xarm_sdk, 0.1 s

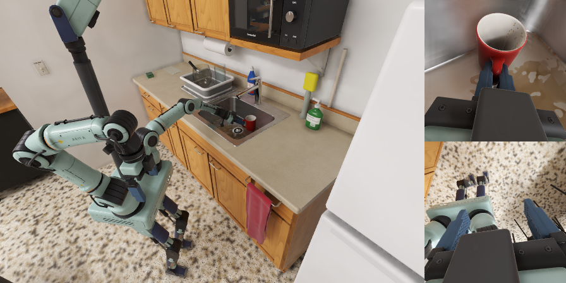R 191 -247 1201, 0 0 -100, 0 -100 0, 94. L 448 689 800, 85 9 -51, 10 -100 -1, 14. Camera 510 -637 1706, -18 76 -63, 98 15 -10
right.set_servo_cartesian([191.4, -246.9, 1200.6, -180.0, -0.1, 0.0])
right.set_gripper_position(850)
left.set_servo_cartesian([447.9, 688.7, 799.9, -179.4, -59.2, 5.0])
left.set_gripper_position(125)

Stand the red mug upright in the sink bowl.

right.set_servo_cartesian([191.2, -247.0, 1200.7, -180.0, -0.1, 0.0])
left.set_servo_cartesian([447.8, 688.6, 800.7, -179.4, -59.4, 5.1])
left.set_gripper_position(0)
